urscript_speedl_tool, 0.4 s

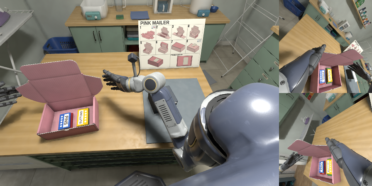R -167 418 349, -92 23 -32, -21 41 89, 29, tips 55 104 75, 27 144 97, 4 153 102, -18 145 98, -40 123 85. L -504 416 289, 97 21 9, 17 -41 -90, 29, tips 56 -104 74, 27 -141 100, 5 -154 102, -18 -145 97, -39 -121 88. Base. Head -32 52. Camera 1470, 0 79 61, 100 0 0

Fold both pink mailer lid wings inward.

speedl(in_tool([0.007, 0.006, 0.037, 0.09, -0.03, -0.02]), a=5) # right
rq_move(178) # right
set_thumb([0.000, 0.000, 0.000]) # right
set_index([0.000, 0.000, 0.000]) # right
set_middle([0.000, 0.000, 0.000]) # right
set_ring([0.000, 0.000, 0.000]) # right
set_little([0.000, 0.000, 0.000]) # right
speedl(in_tool([0.009, -0.007, 0.039, -0.08, -0.05, 0.02]), a=5) # left
rq_move(178) # left
set_thumb([-0.003, -0.003, 0.000]) # left
set_index([0.000, 0.000, 0.000]) # left
set_middle([0.000, 0.000, 0.000]) # left
set_ring([0.000, 0.000, 0.000]) # left
set_little([0.000, 0.000, 0.000]) # left
set_base([0.000, 0.000, 0.000])
set_head([0.00, 0.00])
